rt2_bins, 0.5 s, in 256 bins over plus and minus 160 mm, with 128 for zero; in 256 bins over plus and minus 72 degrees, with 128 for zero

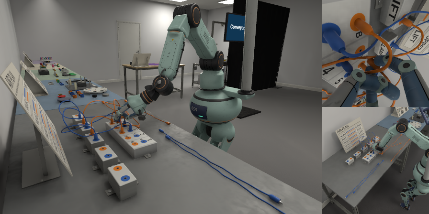R 620 62 86, 67 -45 -59, 49 -33 81, 18, tips 0 28 102, 12 -1 144, -9 -5 140. Base. Camera 903 837 390, -53 -80 -30, -83 55 1

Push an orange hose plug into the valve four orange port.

0 129 128 127 128 128 128 226 128 128 128 128 128 128 128 128 128 128 128 128
